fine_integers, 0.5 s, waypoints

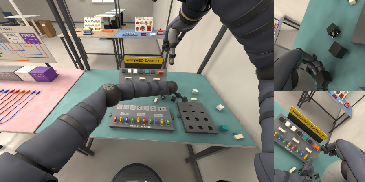R 494 -123 399, 0 0 -100, 100 0 0, 96, tips 15 -12 123, 21 106 124, 4 106 125, -13 107 122, -28 104 102. L 594 -201 36, 17 24 -96, -82 58 0, 24, tips 15 -26 124, 24 -65 125, 6 -65 125, -10 -40 60, -21 -40 54. Base. Head 0 45. Camera 132 0 554, 71 0 -71, 0 -100 0
49420,-12349,39917,-22212,-22214,3,9600,1494,-1199,12308,2112,10565,12424,395,10619,12530,-1255,10669,12163,-2816,10436,10223,59400,-20120,3563,-13222,25518,1954,2370,1504,-2617,12433,2367,-6462,12536,578,-6512,12477,-996,-4035,5958,-2106,-4000,5373,0,0,0,15,7856

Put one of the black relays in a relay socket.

49365,-12409,39936,-22214,-22216,4,9600,1493,-1193,12310,2112,10562,12425,393,10616,12531,-1256,10666,12164,-2816,10434,10224,58900,-20121,5563,-13183,25524,1857,946,1608,-3801,12162,2289,-5874,12383,602,-6078,12309,-992,-4202,5607,-2130,-4173,5051,0,0,1,13,7856
